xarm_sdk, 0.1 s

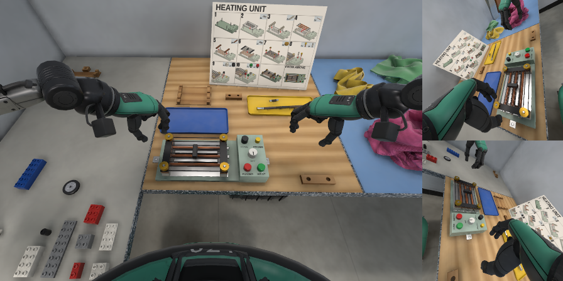R 393 -252 965, 0 0 -100, 65 76 0, 60, tips 15 9 124, 24 84 126, 7 84 125, -10 40 66, -22 39 59. L 399 149 967, 0 0 -100, -63 77 0, 36, tips 15 -21 125, 24 -72 126, 6 -73 125, -10 -41 66, -21 -39 60. Base. Head 0 52. Camera 98 0 1363, 57 0 -82, 0 -100 0
right.set_servo_cartesian([393.2, -251.9, 965.2, 179.9, 0.1, 139.2])
right.set_gripper_position(528)
right.move_thumb(15.0, 9.5, 124.2)
right.move_index(23.6, 84.2, 125.6)
right.move_middle(6.6, 83.9, 125.4)
right.move_ring(-10.3, 40.4, 66.3)
right.move_little(-21.6, 39.1, 59.4)
left.set_servo_cartesian([398.8, 148.7, 966.6, 179.9, -0.1, -140.6])
left.set_gripper_position(323)
left.move_thumb(15.1, -20.8, 124.7)
left.move_index(23.9, -72.0, 125.7)
left.move_middle(6.3, -72.6, 125.2)
left.move_ring(-10.1, -40.6, 65.6)
left.move_little(-21.2, -38.7, 60.0)
base.move(0.0, 0.0, 0.0)
head.move(-0.1, 52.1)

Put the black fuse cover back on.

finish()
